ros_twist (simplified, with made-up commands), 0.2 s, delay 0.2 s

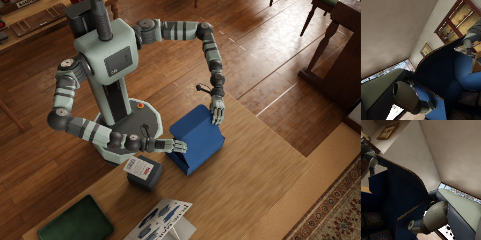R 649 -56 937, 34 62 -70, 67 36 65, 44, tips 13 11 105, 17 68 105, 4 68 105, -10 68 102. L 643 140 938, 37 -60 -71, -68 34 -64, 44, tips 13 -11 105, 18 -68 105, 3 -68 105, -10 -69 102. Base. Camera 1063 -432 2017, -40 36 -84, 66 75 1

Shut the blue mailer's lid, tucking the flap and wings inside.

right_twist: {linear: {x: -0.025, y: 0.001, z: -0.034}, angular: {x: -0.07, y: -0.34, z: -0.08}}
right_gripper: {position: 0.043}
right_thumb: {thumb_x: -0.004, thumb_y: 0.000, thumb_z: -0.005}
right_index: {index_x: 0.000, index_y: 0.000, index_z: 0.000}
right_middle: {middle_x: 0.000, middle_y: 0.000, middle_z: 0.000}
right_ring: {ring_x: 0.000, ring_y: 0.000, ring_z: 0.000}
left_twist: {linear: {x: -0.024, y: 0.002, z: -0.032}, angular: {x: 0.06, y: -0.31, z: 0.08}}
left_gripper: {position: 0.042}
left_thumb: {thumb_x: 0.000, thumb_y: 0.000, thumb_z: 0.000}
left_index: {index_x: 0.000, index_y: 0.000, index_z: 0.000}
left_middle: {middle_x: 0.000, middle_y: 0.000, middle_z: 0.000}
left_ring: {ring_x: 0.000, ring_y: 0.000, ring_z: 0.000}
cmd_vel: {linear: {x: 0.000, y: 0.000}, angular: {z: 0.00}}
